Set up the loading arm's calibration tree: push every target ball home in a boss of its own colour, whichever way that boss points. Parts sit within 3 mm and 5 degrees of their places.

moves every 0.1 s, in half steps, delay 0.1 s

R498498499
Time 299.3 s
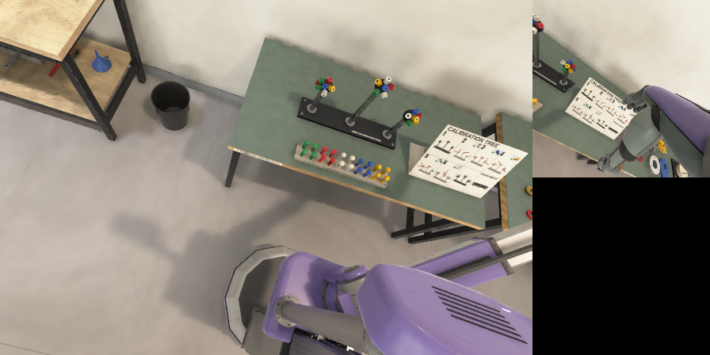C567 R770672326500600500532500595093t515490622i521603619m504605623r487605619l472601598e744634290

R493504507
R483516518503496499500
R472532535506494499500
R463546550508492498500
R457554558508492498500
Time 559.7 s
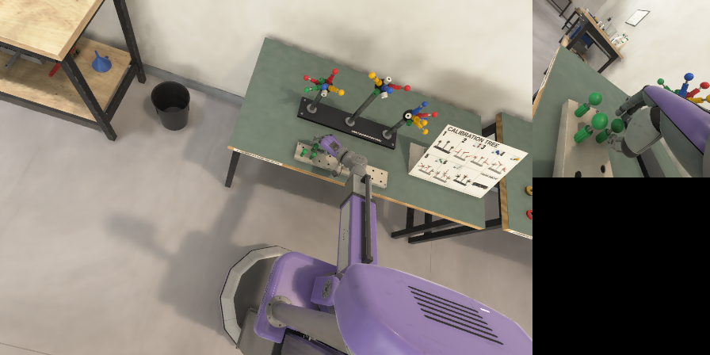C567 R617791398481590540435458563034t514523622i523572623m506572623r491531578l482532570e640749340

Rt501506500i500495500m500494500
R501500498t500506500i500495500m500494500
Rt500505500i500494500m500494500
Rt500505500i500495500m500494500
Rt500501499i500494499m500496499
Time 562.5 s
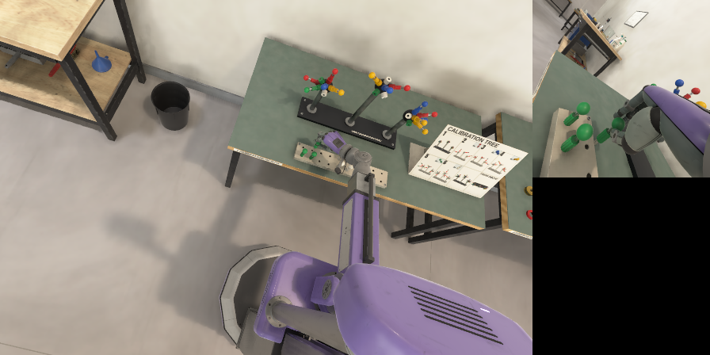C567 R618782398481590540435458564016t515532622i524563623m505562623r492528565l483531556e640741340

R492420512501504496500
R483420522501510491500
R471424536502518487500
R459430547502524482500
R451438556503526478500
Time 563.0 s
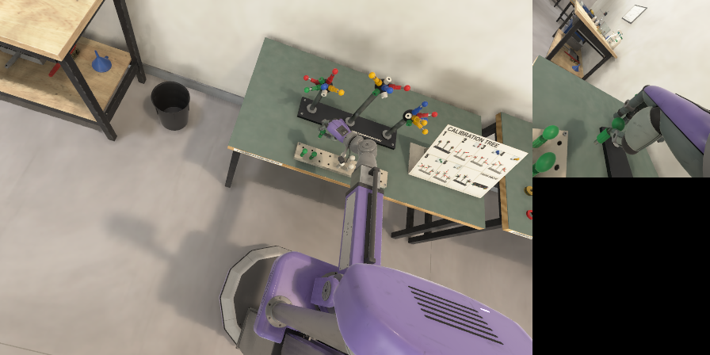C567 R615763403489591541437462568016t515532622i524563623m505562623r492528565l483531556e634724342

R448444561503528473500i497481494m501484493r500501498
R448448568504528472500
R448450571504526472500
R453454575503524471500
R454454580502522468500
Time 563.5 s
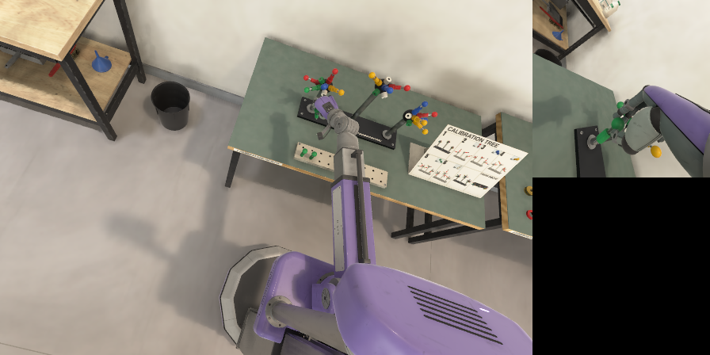C567 R603749420520589541448475581016t514532622i525563623m507563623r492529564l483531556e610709353

R457458584501520465500
R462464587500518464500
R466470588498514463500
R469472590498512463500
R475476589498512463500t506531485
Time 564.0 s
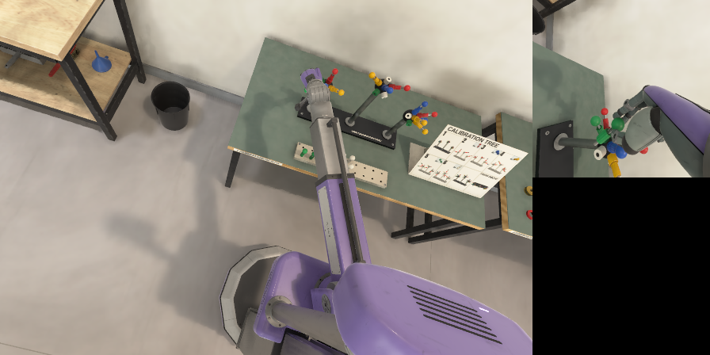C567 R593739442552579534457490590016t514532622i525562623m507563623r492529564l483531556e586701376

R481482583497512465500
R495494569498510470500
R512506551499508476500
R521514526500504486500
R520514506
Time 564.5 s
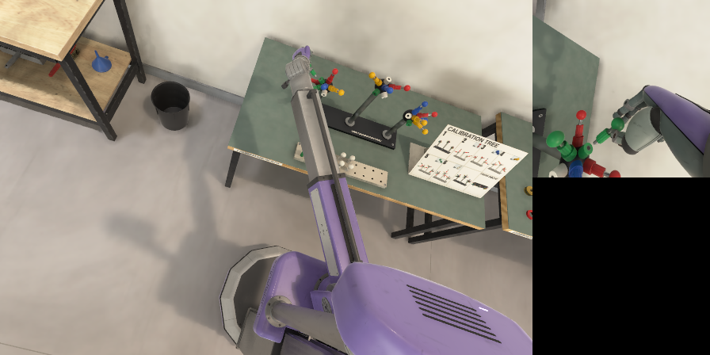C567 R591735461574562526464503593016t514532622i525563623m507563623r492529564l483531556e572701398

R515510495
hold
Rt507531485i495481493
hold
hold
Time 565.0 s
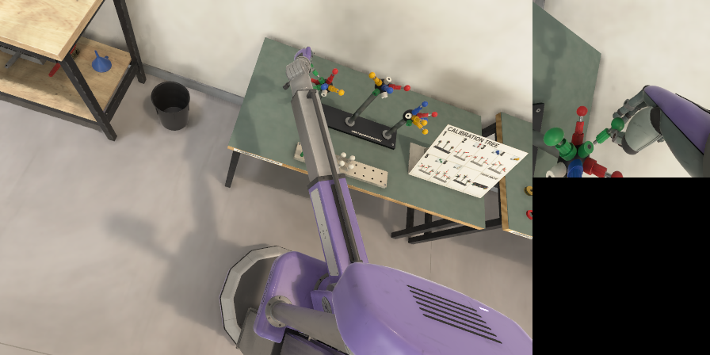C567 R594738462576560526465503594016t515532622i525563623m507563623r492529564l483531556e573704399

R508500496
R515504495502498501500t503531485i497480494m498486493
R517506497502498504500
R517506497
R513506494
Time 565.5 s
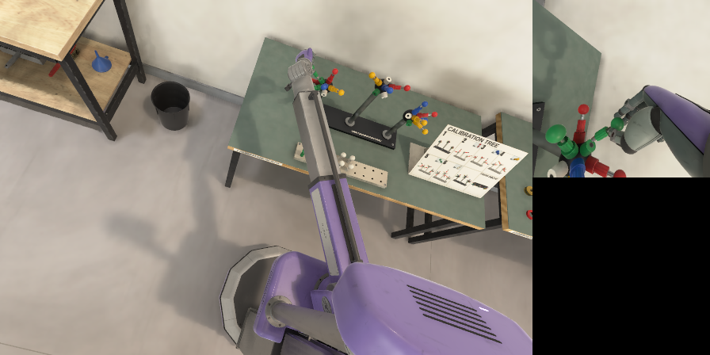C567 R596739462575560527464503593016t518532622i523564623m505561622r492529564l483531556e575705398

R511506495t501531485
R511504495
R511504495
R511504495t500530486m501487494
hold
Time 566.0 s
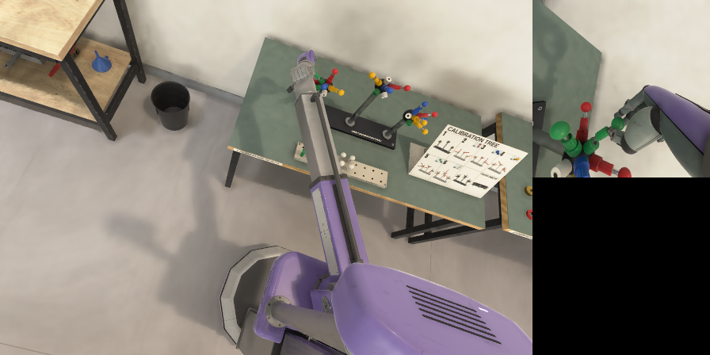C567 R598740461574561528464502593015t518532622i523564623m505561622r492529564l483531556e577706398

hold
R506500499
R502496501
R497494501
R496492499t500529486
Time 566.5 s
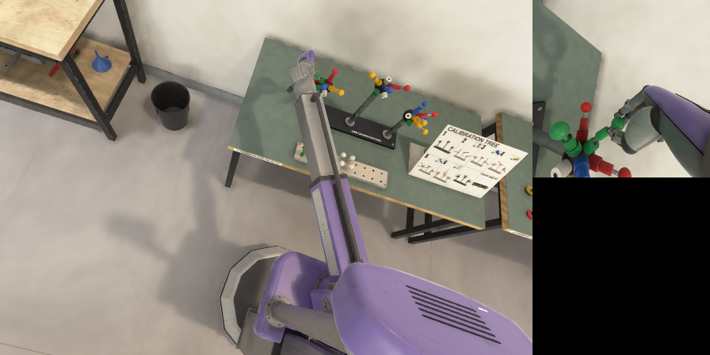C567 R598740462574561528464502593016t517532622i523564623m506562623r492529564l483531556e577706398

R493490500496502495500
R493490500495504489500
R494494501495504489500
R500496500494502491500
hold
